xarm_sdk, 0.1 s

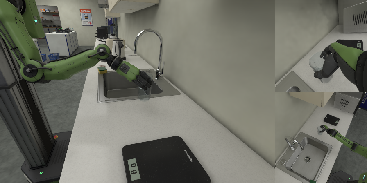R 650 -399 1052, 71 21 -67, 29 -96 0, 60, tips 16 10 125, 21 84 125, 3 86 125, -13 81 121. Camera 470 -942 1288, 23 86 -46, 97 -25 3
arm.set_servo_cartesian([650.4, -399.0, 1052.4, -179.8, -47.9, 16.5])
arm.set_gripper_position(532)
arm.move_thumb(16.1, 9.9, 124.7)
arm.move_index(20.6, 84.1, 125.4)
arm.move_middle(3.4, 86.0, 125.2)
arm.move_ring(-12.9, 81.2, 121.2)

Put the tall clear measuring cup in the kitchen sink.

arm.set_servo_cartesian([656.2, -348.8, 1057.2, -179.8, -47.9, 22.0])
arm.set_gripper_position(400)
arm.move_thumb(17.5, 42.0, 118.6)
arm.move_index(20.0, 64.7, 123.4)
arm.move_middle(3.9, 74.1, 123.4)
arm.move_ring(-12.6, 77.0, 120.7)
